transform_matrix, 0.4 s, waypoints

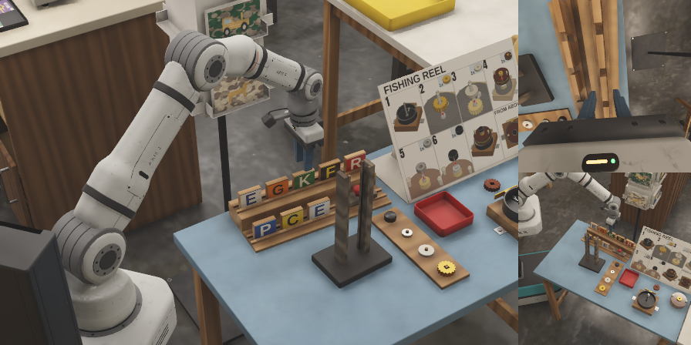R 635 -246 905, 0 0 -100, 70 71 -1, 31. Base. Camera -924 -716 2177, 73 27 -63, 33 -94 -3
matrix: -0.710 0.704 -0.005 0.635 0.704 0.710 -0.005 -0.246 0.000 -0.007 -1.000 0.905; gripper: 0.031
base: 0.000 0.000 0.000

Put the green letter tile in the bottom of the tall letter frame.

matrix: -0.704 0.711 -0.004 0.636 0.711 0.704 0.004 -0.245 0.005 0.000 -1.000 0.869
